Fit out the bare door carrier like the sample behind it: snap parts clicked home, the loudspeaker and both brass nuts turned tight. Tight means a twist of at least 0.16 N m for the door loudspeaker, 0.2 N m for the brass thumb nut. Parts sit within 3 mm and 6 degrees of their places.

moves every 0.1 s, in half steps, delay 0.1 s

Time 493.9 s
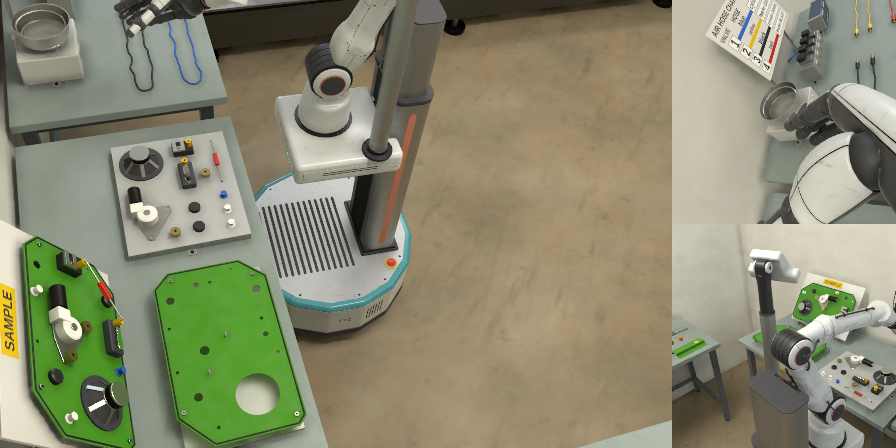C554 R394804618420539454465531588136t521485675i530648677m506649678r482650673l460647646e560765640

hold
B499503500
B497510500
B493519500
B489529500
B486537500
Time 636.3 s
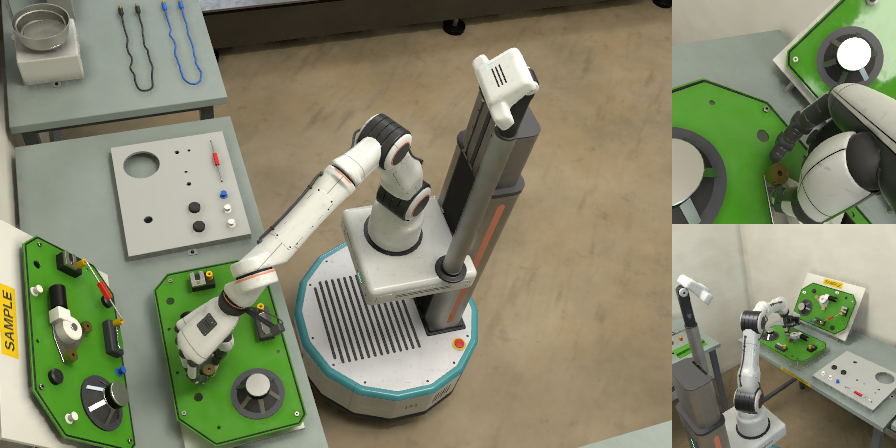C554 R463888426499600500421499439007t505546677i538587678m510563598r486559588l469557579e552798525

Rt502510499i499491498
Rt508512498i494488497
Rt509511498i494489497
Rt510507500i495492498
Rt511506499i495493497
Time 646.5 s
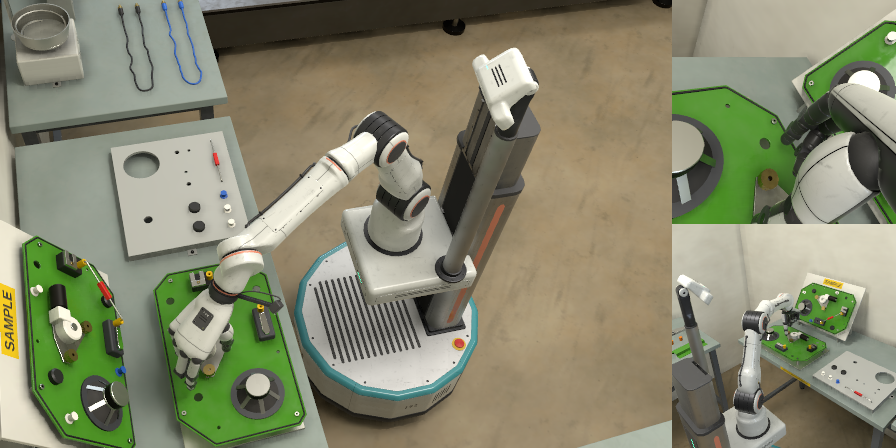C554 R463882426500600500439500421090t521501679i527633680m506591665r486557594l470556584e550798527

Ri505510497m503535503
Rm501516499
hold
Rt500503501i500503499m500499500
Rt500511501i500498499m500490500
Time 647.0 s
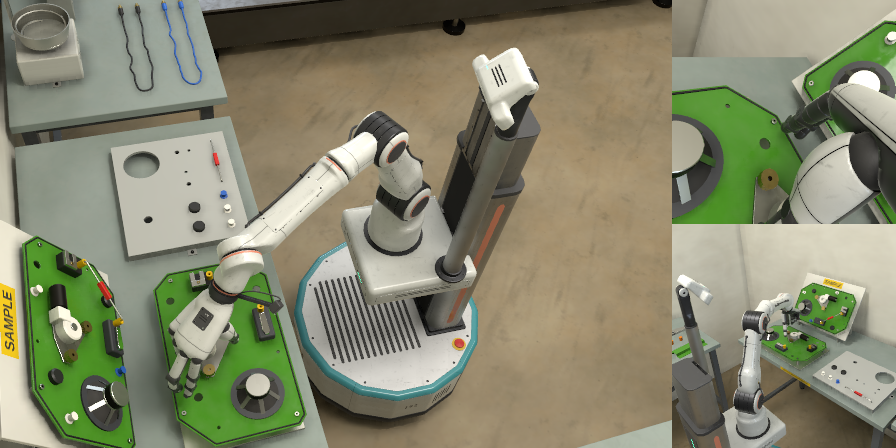C554 R463882426500600500439500421136t522485675i533643679m509647678r486557594l470556584e550798527

R502500502t500516501i501492499m500488500
R502502502t499512500i501491499m500488500
R502502502t499511500i500490500m500488500
R502502502t500512500i500488500m500488500
Rt500513500i500488500m500488500
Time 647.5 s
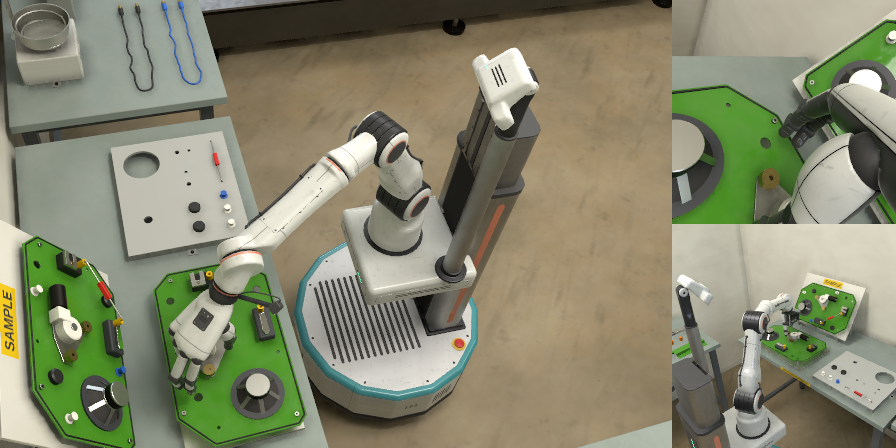C554 R463882426500600500439500420103t521505677i534631678m509628678r486557594l470556584e550798527

R502502502t500511500i500489500m500488500
R502504502t500510500i500488500m500488500
R502506502t500509500i500488500m500488500
R502506502t500509500i500488500m500488500
R502508502t500509500i500488500m500488500
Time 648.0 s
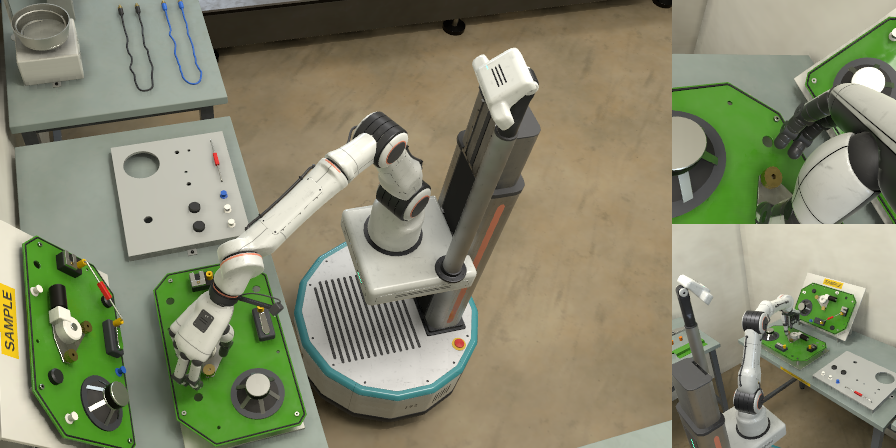C554 R463884426500600500439500421066t521522677i534610678m508608678r486557594l470556584e550798527

R502508502t500509500i500488500m500488500
R502508502t500510500i500494500m500495500
R502508502t500510500i500494500m501496500
R502508502t500504499i500496499m500497499r500500499
R501506504t501515496i499489498m500489497r500500496l501500498
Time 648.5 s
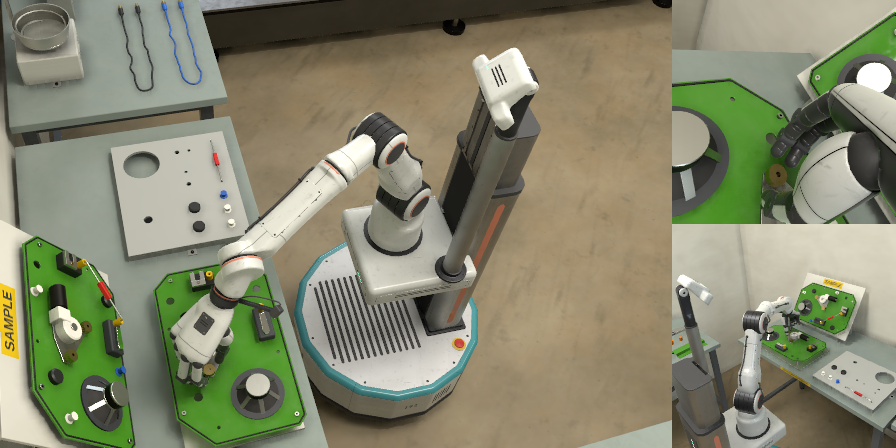C554 R463887426500600500439500421036t521538677i534595678m509595678r486557594l470556584e550799526

R501504504500502500500t500503500i500495500m500496500r499500500l500500501
R500500502500504500500m500497501r500500501
R502498500500504502500t499498502i500498501m500498502
R502498502500506502500t500503500i500496500m500496500
R502496502500506500500t500505500i500495500m500495500
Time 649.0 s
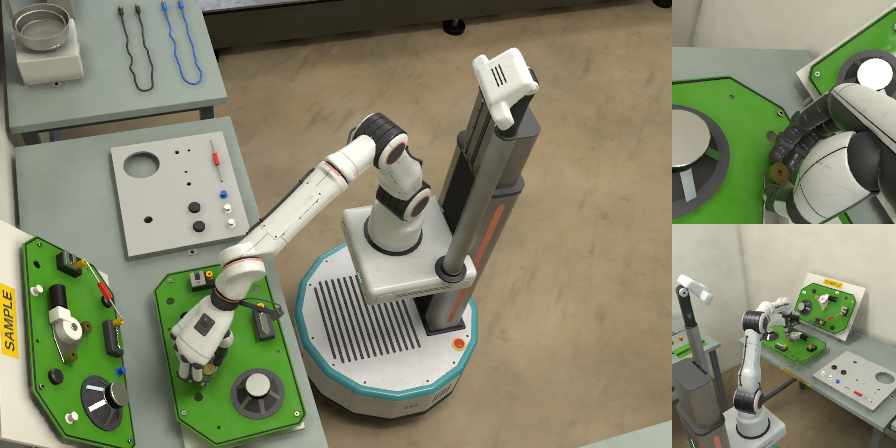C554 R463888426499600500437500423023t521543677i533587678m509587678r486557594l469556585e550798526

R502496502500504500500t500505500i500499500m500499500
R502498502500508500500t500504500
R502498502500512500500t501510497i499494498m500494497r500500499l501500499
R502496502500518500500t503523492i498486495m499487494r500500496l501500496
R502496502500524500500t504536485i497480493m499481491
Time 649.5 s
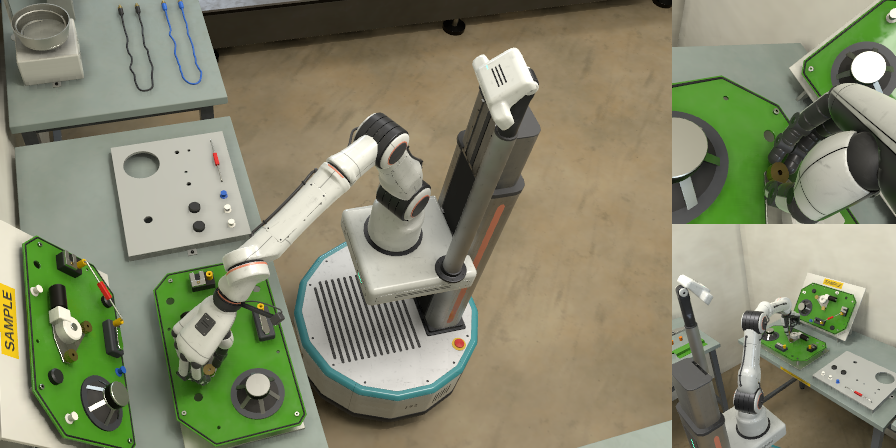C554 R463888426500600500429500430017t521547676i534585678m509585678r486557592l470556583e551798526

R502496502500526502500t505536485m499481491r500500496l501501496
R502496502500526502500i496481493m499480491r500500496l501501496
R500496502500524500500r500500496
R500496502502526500500t508535486r500501496l500501497
R500496502502524500500t509535486m499482492r499501496l500501497
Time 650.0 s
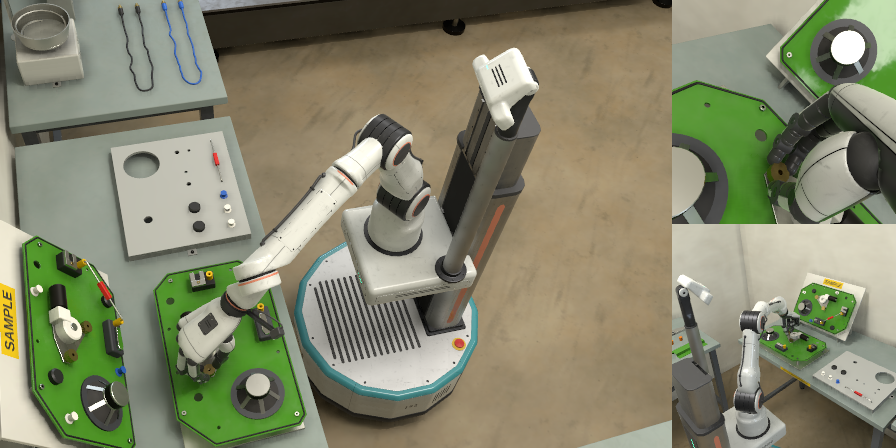C554 R463888426500600499415500447014t518548676i534584678m508584677r487557586l470557578e552798525

R500496502502522502500
R500496502502520500500t511536485r499501497l500501497
R500496502500518500500
R500496502500514500500
R500496502502510500500t513536485r500502498l500501499
